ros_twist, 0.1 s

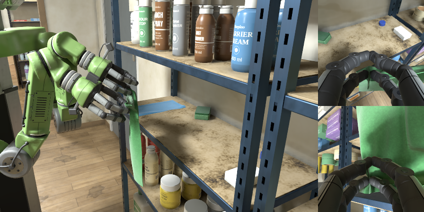R 517 -67 187, 83 16 -53, -18 98 0, 0, tips 18 -3 147, 18 6 149, -18 4 147, -18 -10 147. L 477 86 220, 82 22 -53, 26 -97 0, 0, tips 18 2 147, 18 -7 148, -18 -10 148, -18 5 148. Camera 818 -678 452, -28 90 -34, 95 30 0

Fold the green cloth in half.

right_twist: {linear: {x: 0.000, y: 0.000, z: 0.000}, angular: {x: 0.00, y: 0.00, z: 0.00}}
right_gripper: {position: 0.000}
right_thumb: {thumb_x: 0.000, thumb_y: 0.000, thumb_z: 0.000}
right_index: {index_x: 0.000, index_y: 0.000, index_z: 0.000}
right_middle: {middle_x: 0.000, middle_y: 0.000, middle_z: 0.000}
right_ring: {ring_x: 0.000, ring_y: 0.000, ring_z: 0.000}
left_twist: {linear: {x: 0.000, y: 0.000, z: 0.000}, angular: {x: 0.00, y: 0.00, z: 0.00}}
left_gripper: {position: 0.000}
left_thumb: {thumb_x: 0.000, thumb_y: 0.000, thumb_z: 0.000}
left_index: {index_x: 0.000, index_y: 0.000, index_z: 0.000}
left_middle: {middle_x: 0.000, middle_y: 0.000, middle_z: 0.000}
left_ring: {ring_x: 0.000, ring_y: 0.000, ring_z: 0.000}
